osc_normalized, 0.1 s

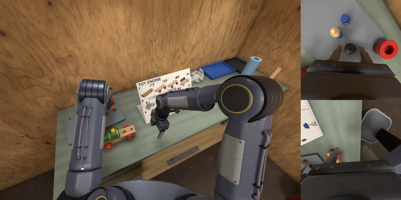R 416 7 150, -9 15 -98, -87 -50 0, 76. L 595 394 54, 8 34 -94, 97 -23 0, 58. Base. Camera 54 8 770, 69 6 -72, 9 -100 0

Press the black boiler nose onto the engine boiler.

[0.000, 0.000, 0.000, 0.000, 0.000, 0.000, -0.38, 0.000, -0.001, -0.024, 0.000, 0.000, 0.000, -0.06, 0.000, 0.000, 0.000]
